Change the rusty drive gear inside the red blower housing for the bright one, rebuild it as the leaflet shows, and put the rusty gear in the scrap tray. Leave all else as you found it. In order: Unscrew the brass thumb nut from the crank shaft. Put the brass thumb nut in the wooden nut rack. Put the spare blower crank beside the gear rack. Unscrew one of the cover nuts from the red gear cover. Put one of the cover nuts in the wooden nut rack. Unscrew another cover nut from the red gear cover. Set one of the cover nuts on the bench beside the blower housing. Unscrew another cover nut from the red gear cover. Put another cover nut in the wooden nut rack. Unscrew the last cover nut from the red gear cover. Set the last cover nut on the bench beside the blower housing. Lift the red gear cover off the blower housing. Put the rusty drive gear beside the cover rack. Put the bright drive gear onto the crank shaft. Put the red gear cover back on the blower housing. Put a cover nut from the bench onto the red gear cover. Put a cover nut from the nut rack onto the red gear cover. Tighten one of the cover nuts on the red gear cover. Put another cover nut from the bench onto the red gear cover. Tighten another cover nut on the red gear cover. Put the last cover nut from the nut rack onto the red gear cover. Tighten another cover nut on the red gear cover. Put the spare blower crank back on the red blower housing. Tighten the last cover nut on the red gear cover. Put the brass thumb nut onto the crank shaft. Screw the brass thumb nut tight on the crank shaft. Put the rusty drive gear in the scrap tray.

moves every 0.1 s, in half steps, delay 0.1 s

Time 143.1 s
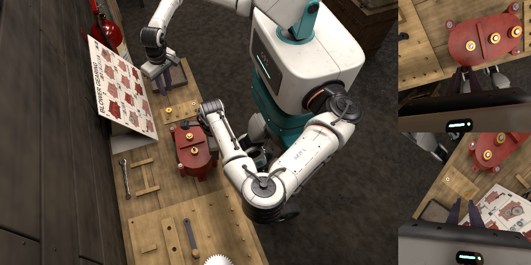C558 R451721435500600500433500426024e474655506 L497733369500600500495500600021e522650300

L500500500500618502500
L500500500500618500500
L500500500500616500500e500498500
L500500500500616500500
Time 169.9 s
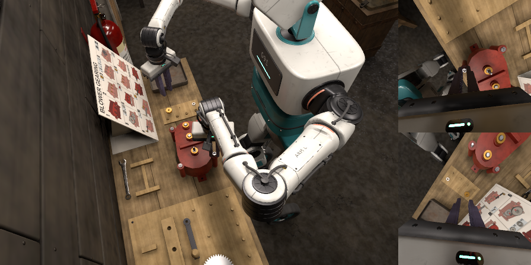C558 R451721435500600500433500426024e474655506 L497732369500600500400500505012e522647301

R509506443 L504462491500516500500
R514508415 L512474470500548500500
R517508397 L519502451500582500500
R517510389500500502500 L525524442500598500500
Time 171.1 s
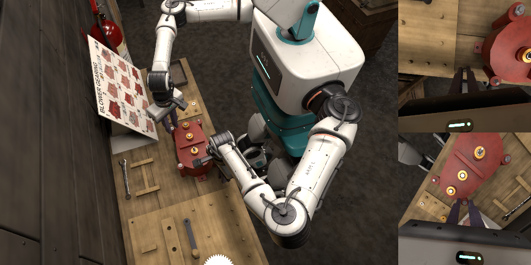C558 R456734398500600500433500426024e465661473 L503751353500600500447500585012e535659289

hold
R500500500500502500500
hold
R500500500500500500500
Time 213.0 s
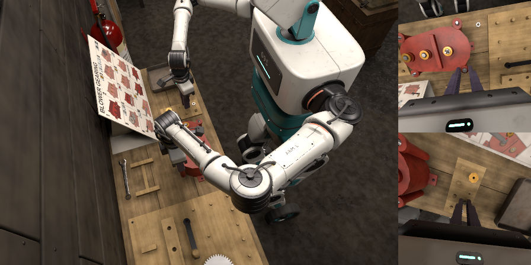C558 R467751439500600500454500589012e477667511 L466734360500600500530500404024e516651306

hold
R500500500500500500515 L500500500500500500476
R500500500500500500512
hold
hold
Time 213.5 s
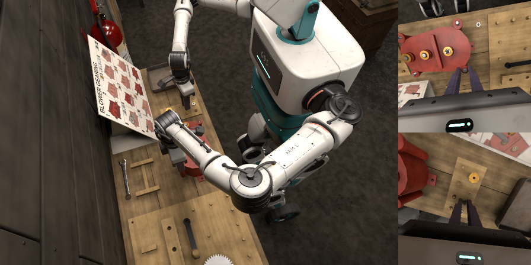C558 R467752439500600500454500589026e477667511 L466734360500600500530500404023e516651306

L500500500
hold
R500496500500502500500 L500500502500492500500
R500474500500516500500 L500500500500452500500e500492502
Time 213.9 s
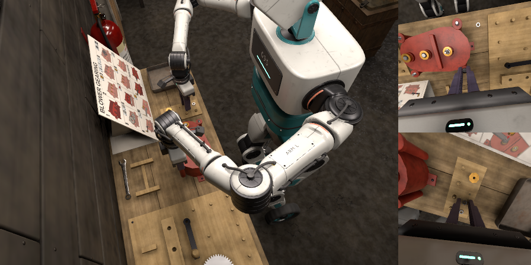C558 R467752439500600500454500589024e477667511 L466734359500600500530500405012e517651306

R498450500500536500500 L500500500500408500500
R498436500500568500500e501472506 L500500500500386500500
R500434502500598500500e501470506 L500500500500384500500e500492502
R498436502500610498500e502472509 L500500500500384500500
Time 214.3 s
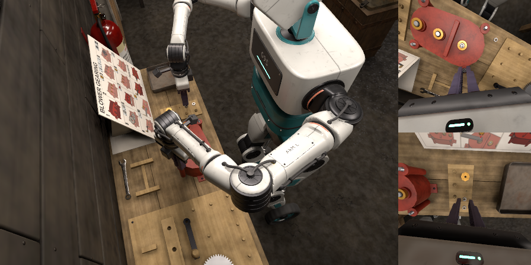C558 R467741439499600500491500600024e478664512 L466734360500600500584500445012e516650306

R493440505500614498500 L500500500500382502500
R486442508500614500500 L500500500500382502500
R484444509500612500500 L500500500500384500500e500494502
R484450509500600500500 L500500500500384500500
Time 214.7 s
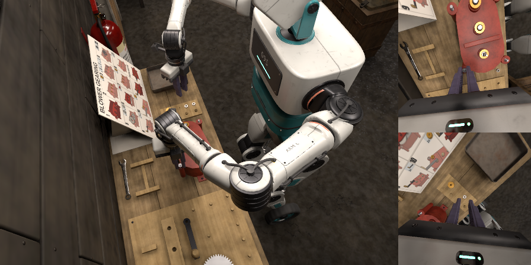C558 R465727440500600500569500572024e478658514 L466734360500600499595501530012e516649306

R486458508500582500500 L500500500500384500500e499488504
R491476504500548500500 L500500500500384500500
R498494502 L500500500500384500500e499488504
L500500500500382500500
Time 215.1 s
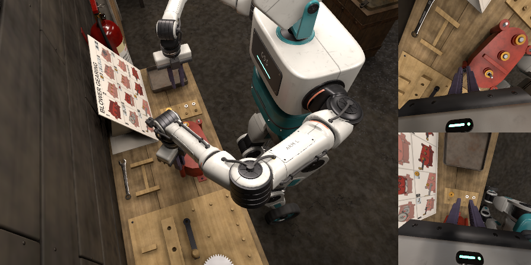C558 R462720442500600500595500530024e479655515 L466734359500600499537501593012e516647307

L500500500500382500500
L500500500500384502500e502488502
L500500502500384502500
L500500502500384500500e499486506
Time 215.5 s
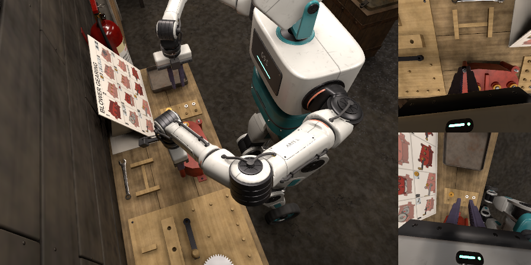C558 R462720441500600500595500531024e479655515 L466733359500600499452500588012e516645308

L500500502502384500500
L500500502502382500500
L500500502500382500500e501484504
L500500502500384502500
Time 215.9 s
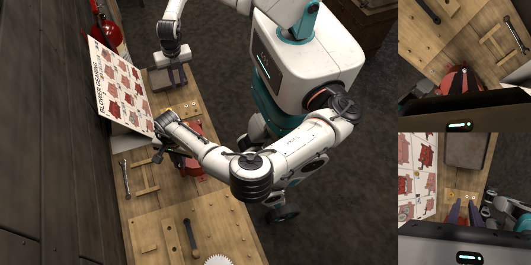C558 R462720441500600500595500531024e479655515 L466733359500600500402500518012e516642309

L500500502500392502500
L500500502502432500500
L500500502502476500500
hold
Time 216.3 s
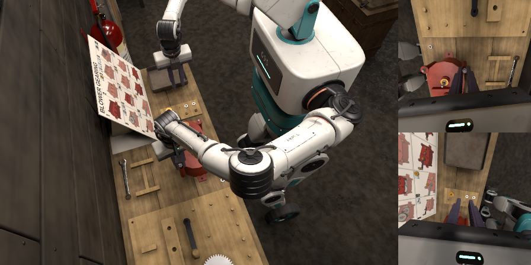C558 R462720441500600500595500531024e479655515 L466733359500600500410500456012e516640310

hold
L500500502500500500515
L500500502500500500509
hold
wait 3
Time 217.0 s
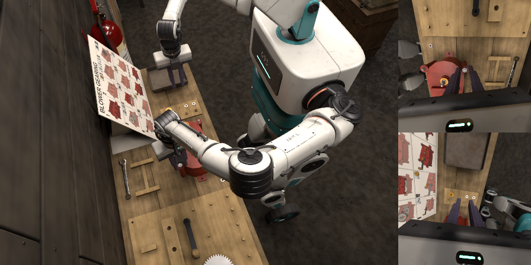C558 R462720441500600500595500531024e479655515 L466733360500600500410500456021e516640310

L500500498500510500500e502494500
L500500498500550500500e502498498
L500500500500594500500
L500500500500612500500
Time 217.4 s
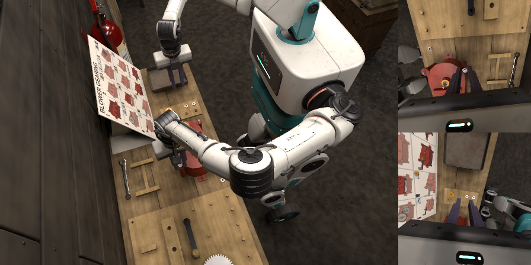C558 R462720441500600500595500531024e479655515 L466733360500600500404500471021e516640310

L500500500500616500500e501512494
L498500500500616500500
L500500500500616500500
L500500500500618500500e501510496
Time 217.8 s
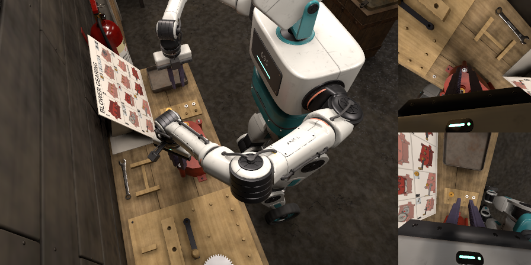C558 R462720441500600500595500531024e479655515 L466733360500600500416500554021e516643308

L500500500498618500500
L500500500498616500500
L500500500500616498500e498508500
L500500500500616500500
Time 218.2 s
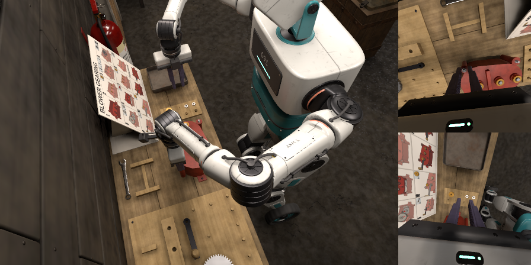C558 R462720442500600500595500531024e479655515 L466733360500600500489500599021e516646307

L500500500500618500500
L500500500500618500500e500506498
L500500500500616500500
L500500500498616500500
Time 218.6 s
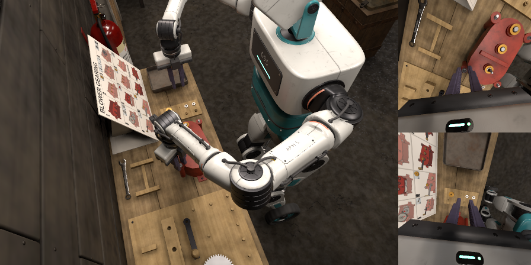C558 R462720441500600500595500531024e479655515 L466733360500600500570500571021e516647307

L500502500498616500500e500508498
L500500500500616500500
L500500500500618500500e500506498
L500500500500618500500
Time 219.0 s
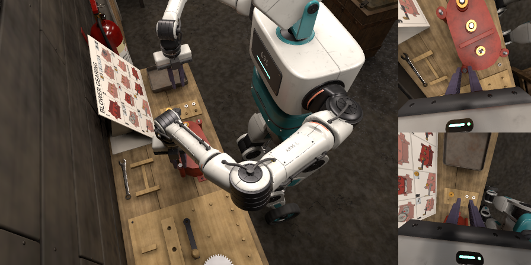C558 R462720441500600500595500531024e479655515 L466733360500600500600500491021e516649306

L500500500500616500500e503504496
L500500500500616500500
L500500500500616500500e500506498
L500500500500616500500
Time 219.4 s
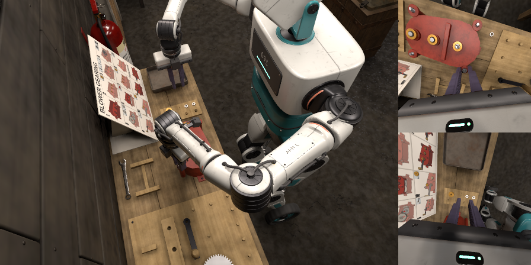C558 R462720441500600500595500531024e479656515 L466733360500600500556500417021e516651306

L500500500500616500500e500502500
L500500500500618500500
L500500500500610500500
L500500500500568500500
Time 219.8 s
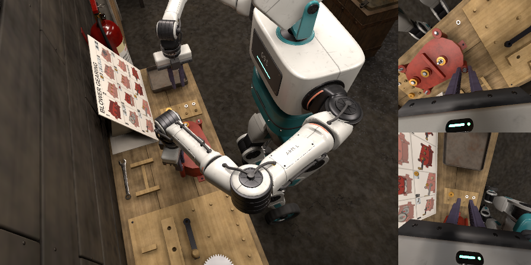C558 R462720441500600500595500531024e479656515 L466733360500600500471500404021e517652306

L498500500500524500500
hold
hold
L502500500500498500479
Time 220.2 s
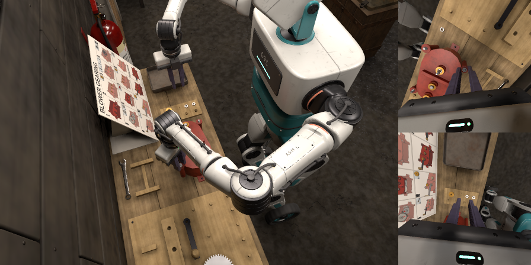C558 R462720441500600500595500531024e479655515 L466733360500600500444500417021e517653306

hold
hold
hold
hold
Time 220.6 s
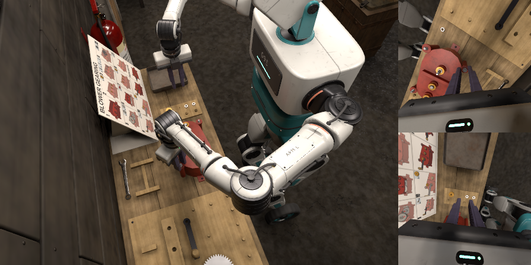C558 R462720441500600500595500531024e479655515 L466733360500600500444500417021e517653305

hold
L500500502500492500500
L500500502500452500500e497494504
L500500502500408500500
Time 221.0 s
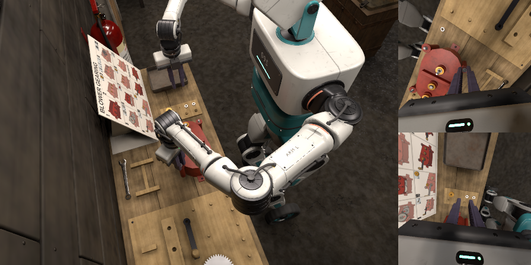C558 R462720441500600500595500531024e479655515 L466733359500600500446499416014e517653305

L500500502500386500500e500490502
R500500500 L500500502500384500500
L502500502500384500500e500492502
L500500502500382500500
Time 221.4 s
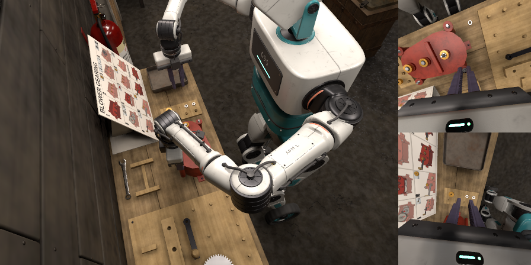C558 R463720441500600500595500531024e479655515 L466733359500600499521499402014e516651306

L500500502500382500500
L500500502500384500500e500492502
L500500502500384500500
L500500502500382502500e500492502
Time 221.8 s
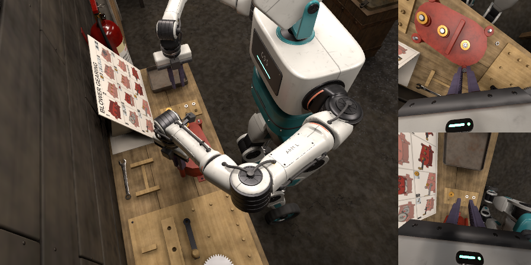C558 R462720441500600500595500531024e479655515 L466733359500600500589500455014e516650306

L500500502500382500500
L500500502502382500500e500492502
L500500502502382500500
L500500502500384500500e499488504
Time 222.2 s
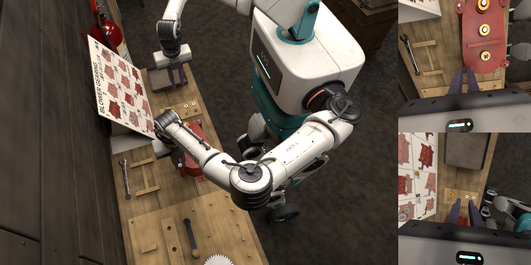C558 R462720441500600500595500531024e479655515 L466733359500600500591500541014e516648307

L500500502500384500500
L500500502500382500500
L500500502500382502500e499488504
L500500502500384502500
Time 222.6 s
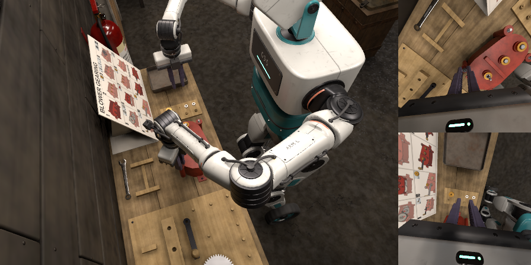C558 R462720441500600500595500531024e479655515 L466733359500600500526500597014e516647307

L500500502500384500500e499486506
L500500502500382500500
L500500502500382500500
L500500502500384500500e502488502
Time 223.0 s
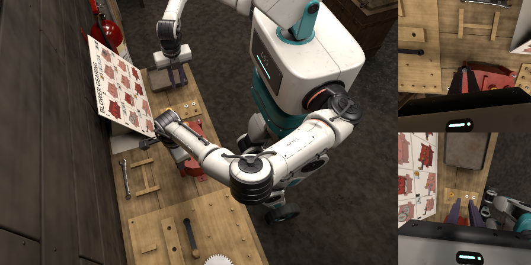C558 R462720441500600500595500531024e479655515 L466733359500600499441501581014e516644308

L500500502502384500500
L500500502500382502500e501484504
L500500502500382502500
L500500502500392500500e501484506
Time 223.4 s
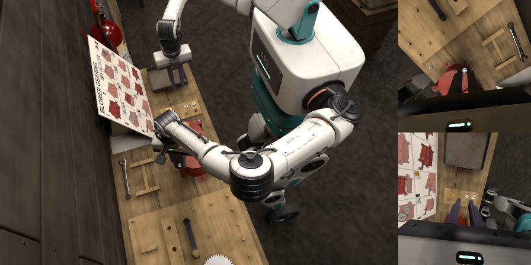C558 R462720441500600500595500531024e479655515 L466733359500600499400500505014e516641309

L500500502502432500500
hold
hold
hold
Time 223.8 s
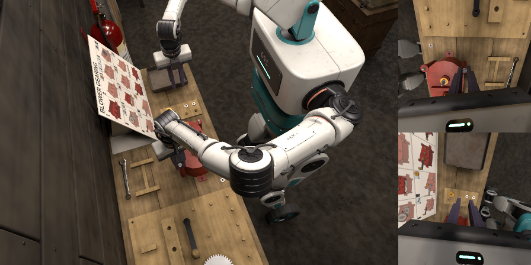C558 R462720441500600500595500531024e479655515 L466733359500600500411500454014e516639310

L500500502500500500514
L500500502500500500507
hold
hold
hold
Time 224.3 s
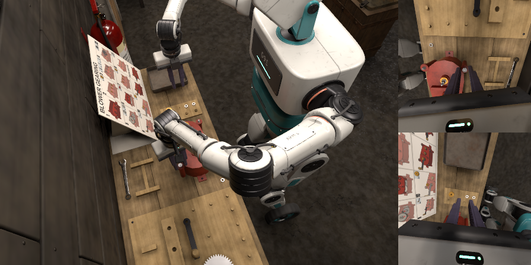C558 R462720441500600500595500531024e479655515 L466733360500600499411500454028e516639311

L500500498
hold
hold
L500500500500528500500
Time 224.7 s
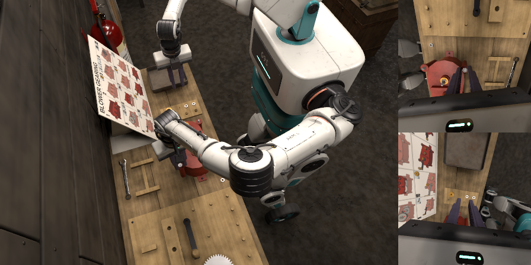C558 R462720441500600500595500531024e479655515 L466733360500600500411500454021e516639310

L500500500500574500500
L500500500500606500500e501510494
L500500500500614500500
L500500500500616500500
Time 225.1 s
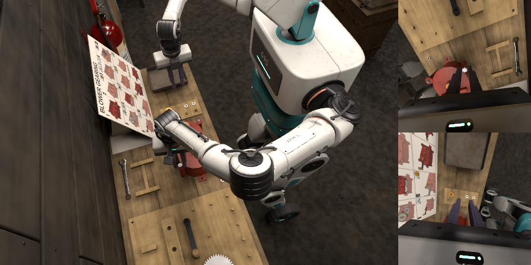C558 R462720441500600500595500531024e479655515 L466733360500600500400500500021e516641309

L500500500500618498500e498512498
L500500500500618498500
L500500500500616500500
L500500498500616500500e501510496
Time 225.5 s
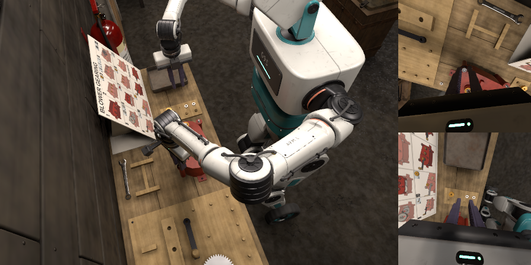C558 R462720441500600500595500531024e479655515 L466733360500600500437500578021e516644308

L500500500500616500500
L500500500500616500500e500506498
L500500500500618500500
L500500500500618500500
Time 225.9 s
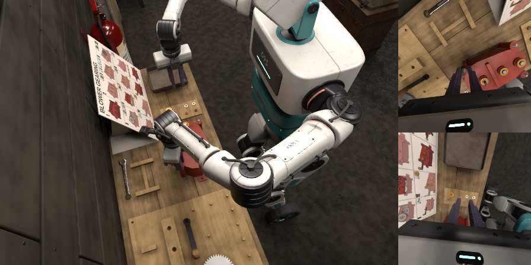C558 R462720441500600500595500531024e479655515 L466733360500600500520500598021e516646307

L500502500500616500500e500506498
L500500500500616500500
L500500500500616502500
L500500500500616500500e500506498
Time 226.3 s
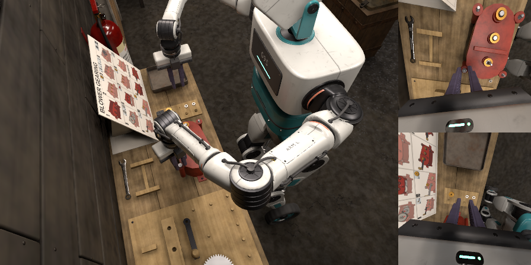C558 R462720441500600500595500531024e479655515 L466733360500600500589500546021e516648307

L500500500500618500500
L500500500500618500500
L500502500500616500500e503504496
L498500500500616500500
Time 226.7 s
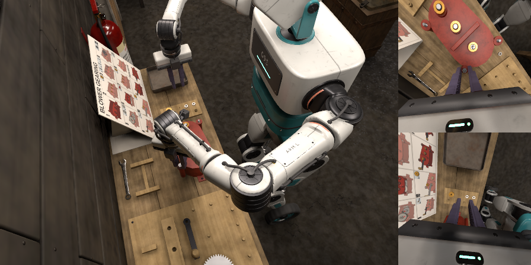C558 R462720441500600500595500531024e479655515 L466733360500600500592500460021e516650306

L500498500500616500500
L500500500500616500500e503504496
L500502500500618500500
L500500500500618500500e500500500
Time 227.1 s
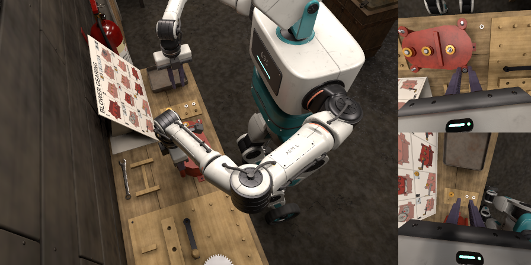C558 R462720441500600500595500531024e479655515 L466733360500600500528500404021e517651306

L500500500500616500500
L500498500500590500500
L500500500500544500500
hold
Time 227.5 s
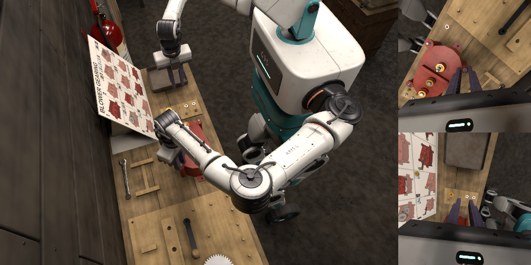C558 R462720441500600500595500531024e479655515 L466733360500600499450500414021e516652306

hold
L500500500500498500479
hold
hold
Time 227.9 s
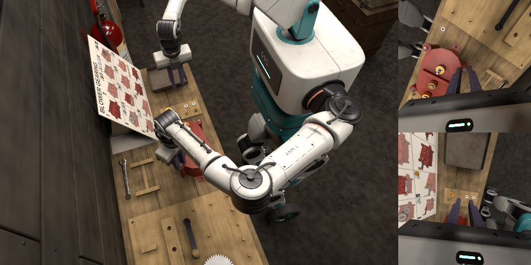C558 R462720441500600500595500531024e479655515 L466733360500600500446500416021e517652306

hold
hold
hold
L502500500500492500500
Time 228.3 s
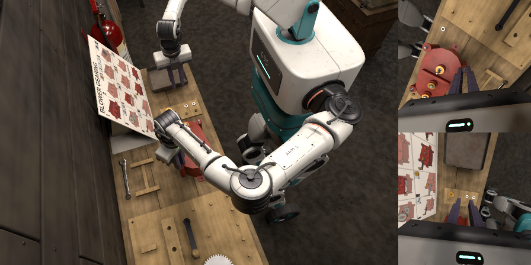C558 R462720441500600500595500531024e479655515 L466733359500600499446499416012e517652306

L502500500500452500500
L502500500500408500500e500492502
L502500502500386500500
L502500502500382500500
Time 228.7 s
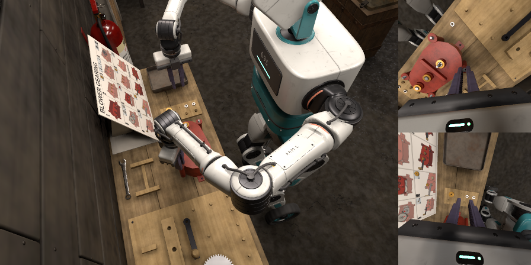C558 R462720441500600500595500531024e479655515 L466733359500600500479500402012e517652306

L502500502500384500500e500492502
L502500502502384500500
L502500502500382500500e500492502
L502500502500382500500
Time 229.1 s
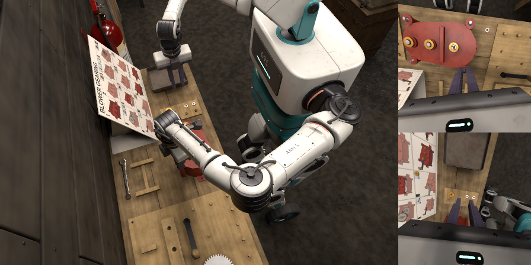C558 R462720441500600500595500531024e479655515 L466733359500600500563500422012e517650306

L502500502500384500500e500492502
L502500502502384500500
L502500502502382500500e500492502
L502500502500382500500
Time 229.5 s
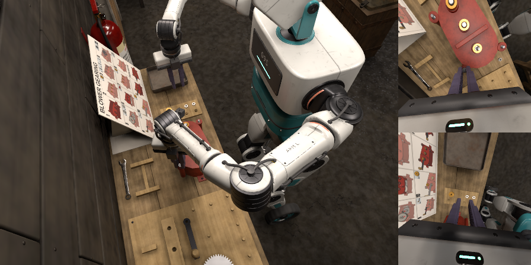C558 R462720441500600500595500531024e479655515 L466733359500600500600500499012e517649306

L500500502500384500500e499488504
L500500502500384500500
L500500502502382500500
L500500502502382500500e500492502
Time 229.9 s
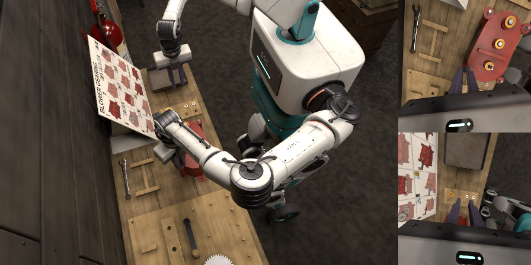C558 R462720441500600500595500531024e479655515 L466733359500600499564501577012e516647307

L500500502500384500500
L500500502500384500500e499488504
L500500502500382500500
L500500502500382500500e499488506
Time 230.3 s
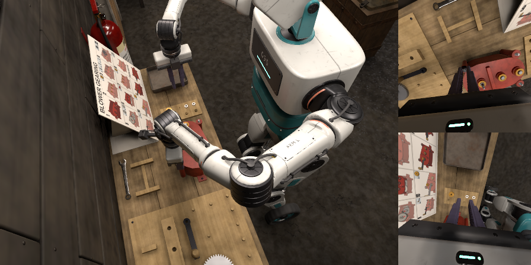C558 R462720441500600500595500531024e479655515 L466733359500600500480500598012e516645308

L500500502500382500500
L500500502500384500500
L500500502500384500500e501484504
L500500500500382502500
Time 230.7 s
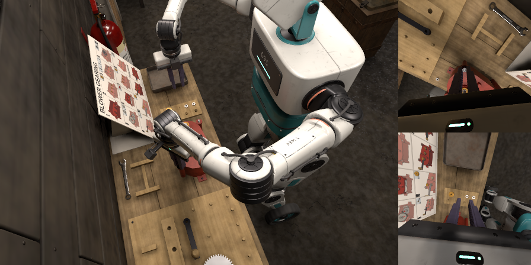C558 R462720441500600500595500531024e479655515 L466733360500600500411501546012e516643309

L500500500500382502500
L500500500500392500500e501486504
L500500502500432500500
L500500502500476500500
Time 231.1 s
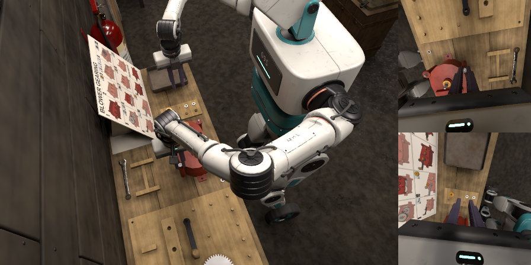C558 R462720441500600500595500531024e479655515 L466733360500600500407500463012e516639310

hold
hold
L502500500500500500514
L502500500500500500509
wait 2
